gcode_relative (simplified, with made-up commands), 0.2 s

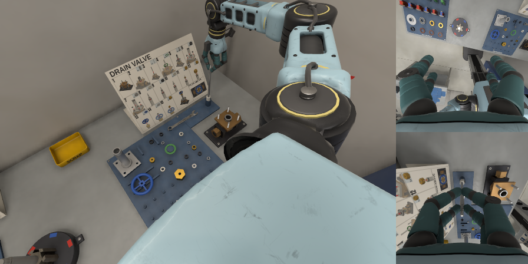R 434 -600 227, 0 0 -100, -98 21 0, 0, tips 19 -7 131, 19 6 131, -19 9 131, -19 -9 131. L 394 239 641, 0 0 -100, 0 -100 0, 100, tips 19 58 131, 19 -58 131, -19 -58 131, -19 58 131. Base. Head -52 58. Camera 96 -56 729, 32 -42 -85, -79 -61 0

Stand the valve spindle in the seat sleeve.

T1 G91 G1 X0.2 Y0.2 Z19.3
T2 G91 G1 X0.0 Y0.0 Z0.0 A0.0 B0.0 C0.0 S99.6
